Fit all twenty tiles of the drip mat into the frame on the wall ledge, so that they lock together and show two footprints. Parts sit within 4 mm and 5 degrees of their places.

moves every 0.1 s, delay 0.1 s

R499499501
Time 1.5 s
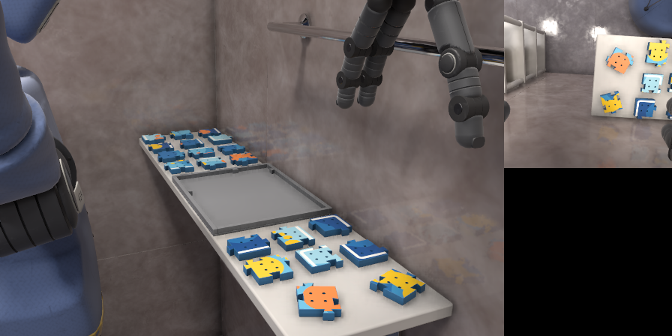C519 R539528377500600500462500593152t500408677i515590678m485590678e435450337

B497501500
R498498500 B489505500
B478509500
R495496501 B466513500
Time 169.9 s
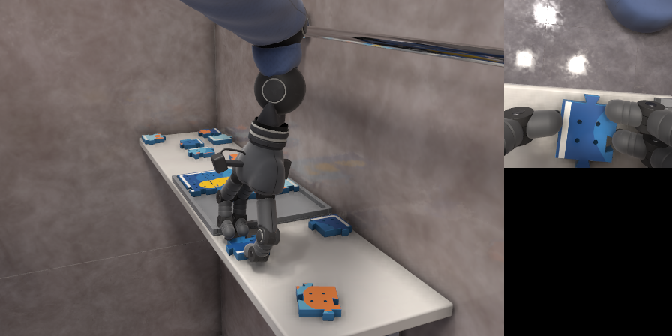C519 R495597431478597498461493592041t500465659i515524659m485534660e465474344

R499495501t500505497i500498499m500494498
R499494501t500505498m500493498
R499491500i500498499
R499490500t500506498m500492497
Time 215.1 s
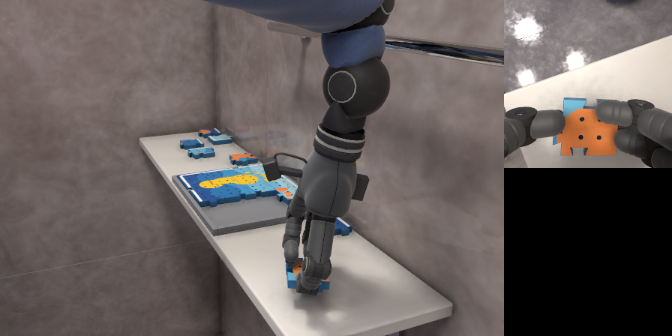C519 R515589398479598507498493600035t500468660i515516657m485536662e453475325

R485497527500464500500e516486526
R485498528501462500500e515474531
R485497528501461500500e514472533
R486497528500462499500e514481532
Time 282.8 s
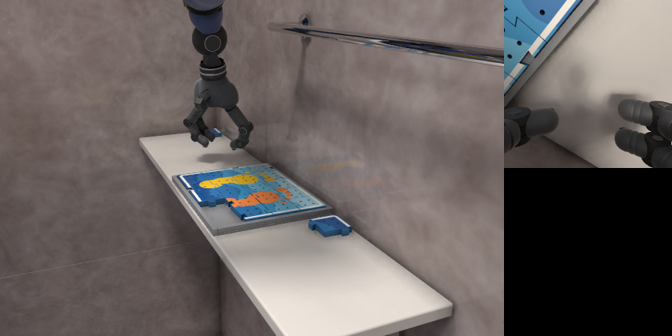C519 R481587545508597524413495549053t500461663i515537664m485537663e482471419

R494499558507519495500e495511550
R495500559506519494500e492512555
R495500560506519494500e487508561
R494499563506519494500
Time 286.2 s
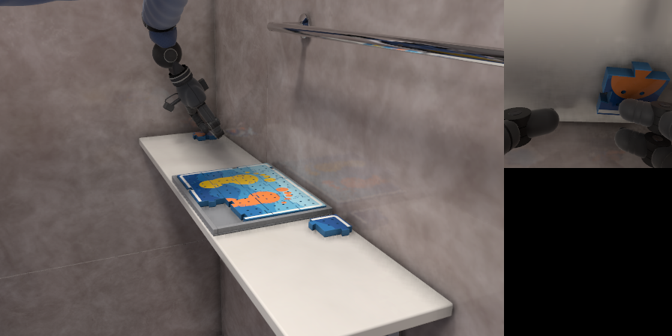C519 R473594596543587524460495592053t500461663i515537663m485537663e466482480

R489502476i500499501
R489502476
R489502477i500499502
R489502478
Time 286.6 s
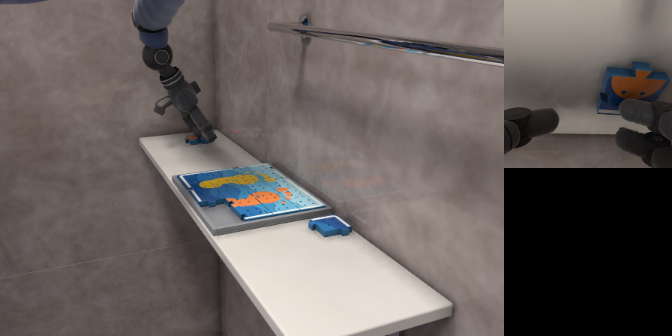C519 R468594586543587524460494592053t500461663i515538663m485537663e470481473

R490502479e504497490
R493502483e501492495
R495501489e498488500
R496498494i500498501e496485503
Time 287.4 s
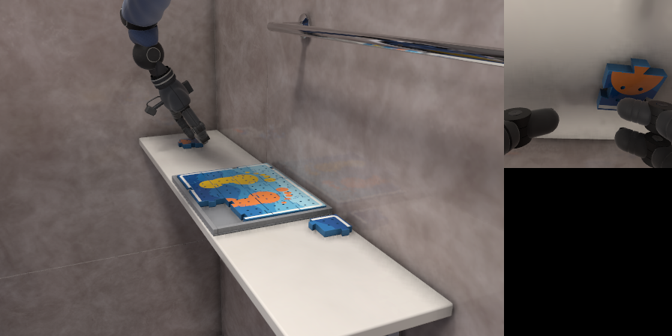C519 R465591577543587523460495592052t500461663i515536665m485537663e470472469

Ri500501499
hold
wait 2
R498499501
hold
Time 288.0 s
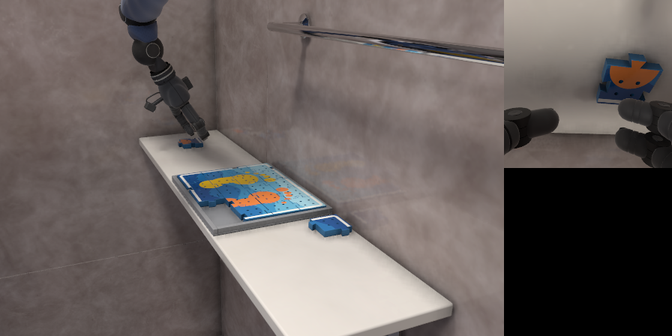C519 R465589577543587523460496592053t500461662i515537664m485537663e470470469

R498499501
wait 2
R499499501
R499498501
R498494501500500501500
R498491502499501503500
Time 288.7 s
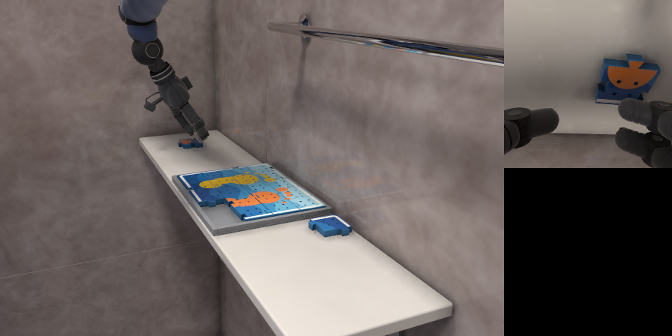C519 R465589578543587523460496592053t500461662i515537664m485537663e469470469

R496494509496502510500
R493500517493503518500
R492505519492503521500
R493507516494503519500e495509514
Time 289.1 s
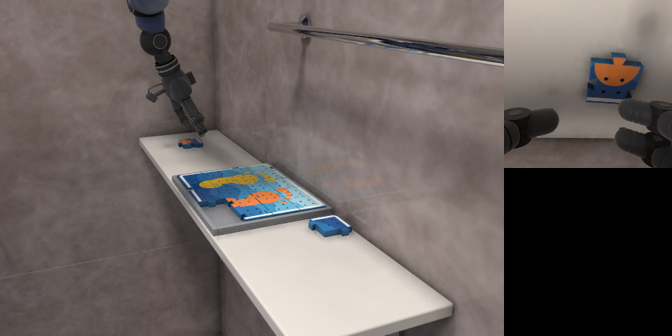C519 R463588581531594517463495593053t500461663i515537664m485537663e469472470

R495507511496502512500e493499513
R496506506498501506500e495497508
R497504502e498500504
hold
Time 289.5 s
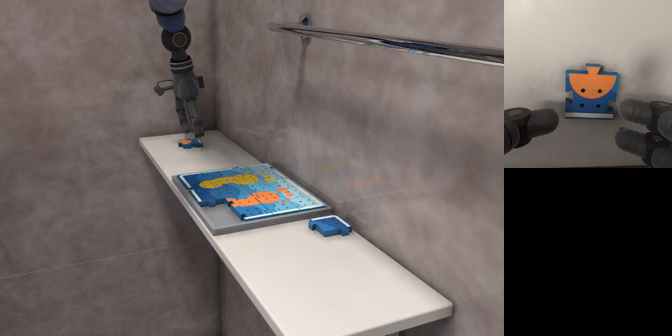C519 R460592586513599510467494594053t500461663i515537664m485537663e467473476

hold
hold
R499503501
R499507502500499500500
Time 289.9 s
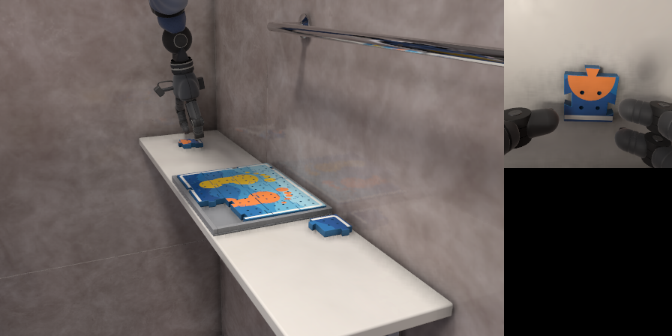C519 R460592586512599510467494594053t500461663i515537664m485537663e467473476

R499509502
R499508501
R499506500
R499504501
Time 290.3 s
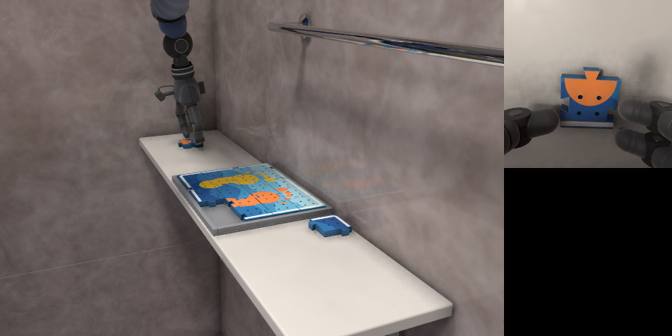C519 R460596586512599510466494594053t500461663i515537664m485537663e467475476

R499502501
hold
hold
Rt500503497i500496497m500496497
Rt500512496i500488496m500488497
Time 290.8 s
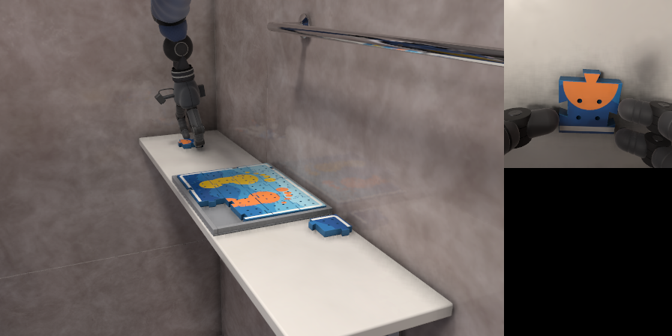C519 R460597586512599510466494594053t500461662i515537664m485537663e467476477

hold
Rt500497501i500502500m500495499
Rt500500501i500500499m500501499
hold
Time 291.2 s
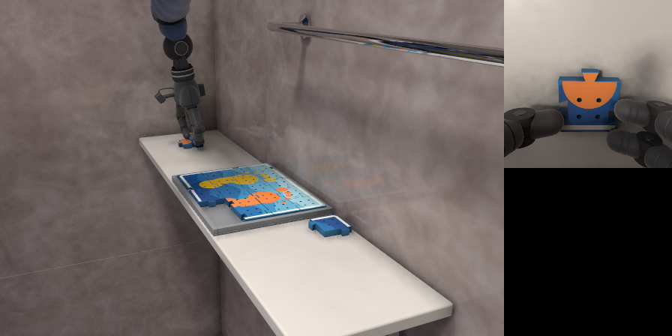C519 R460597586512599510466494594042t500466661i515533662m485528661e467476477

Rt500504497i500497498m500502499
hold
R499499500
Ri500496499m500499499
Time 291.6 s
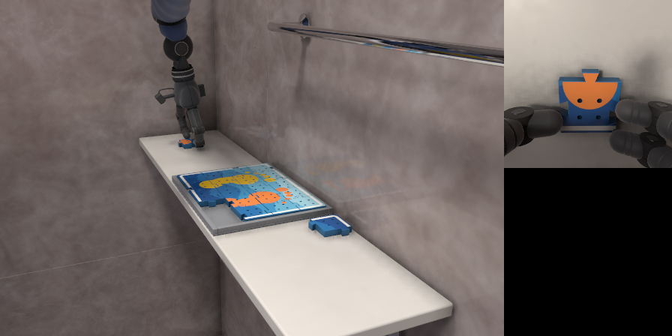C519 R460597586512599510466494594044t500465660i515534661m485531660e467476477

R499498500m500499499
Rt500503498i500495498m500498499
R499497501t500504498i500494498
R499496501t500506498i500492498m500497500
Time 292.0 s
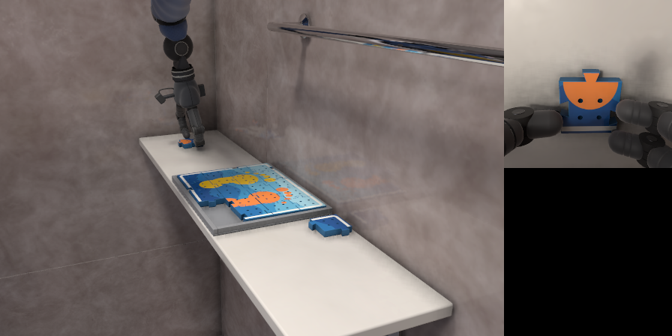C519 R460597586512599510466494594044t500466659i515534661m485530659e467476476

R499494500m500497500
R499492500t500507498i500491498
R498490500i500490497m500497500
R498490500t500507497i500489496m500498499
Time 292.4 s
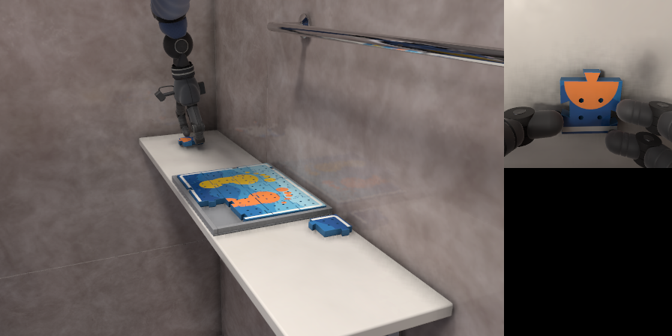C519 R460595586512599510466494594042t500466659i515535661m485527659e467475476

R500491500
R500494500t500509497i500487496m500498499
hold
R499498500
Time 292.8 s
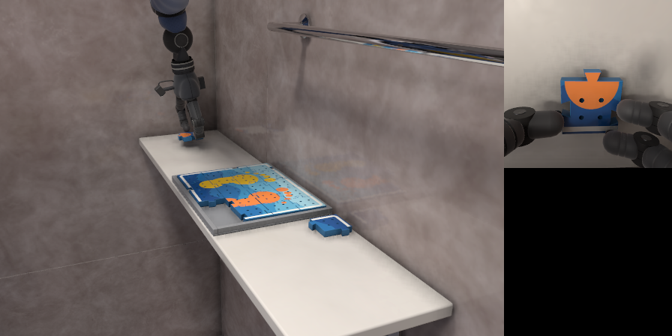C519 R461592586512599510466494594040t500467659i515535661m485525658e467473476

Rt500510496i500485494m500498499
hold
hold
R499494499500499499500
R499490495500496499500
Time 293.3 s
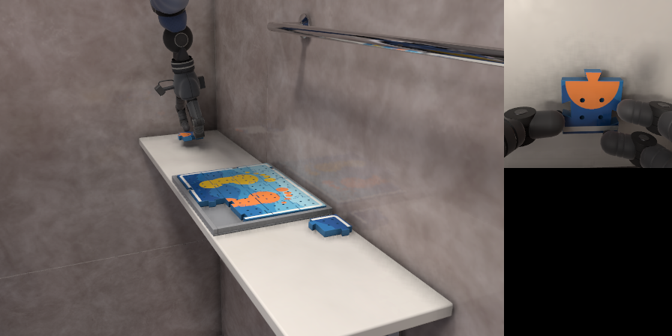C519 R461592586512599510466494594039t500467659i515535662m485523657e467473476

R501491484500487500500e508490479
R503495471500478501500e514491466
R505498462500471501500e517492457
R505498457500467501500e516490454
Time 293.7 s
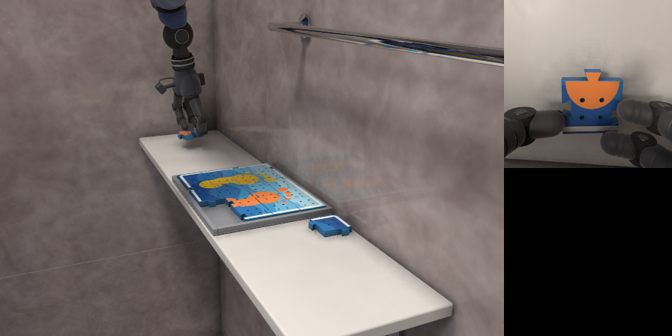C519 R461589580510599513450494586039t500467659i515535662m485522657e470469468

R506498456500466501500e514489453
R506498457499466502500
R507498457499465502500
R507499457499466501500
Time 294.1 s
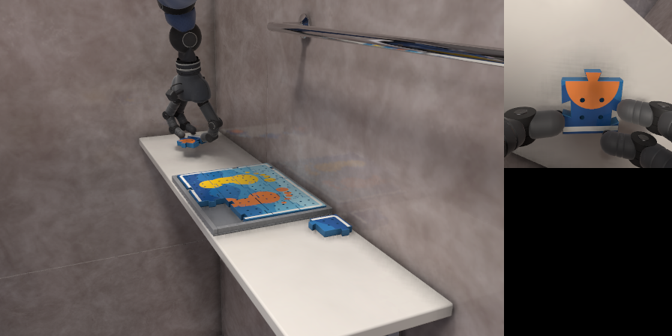C519 R464589561502599516415494552039t500467659i515535662m485522657e476463448

R507499457499466501500e504489465
R508499457498466501500e502486468
R506499458499466501500e500487471
R506499457499466500500
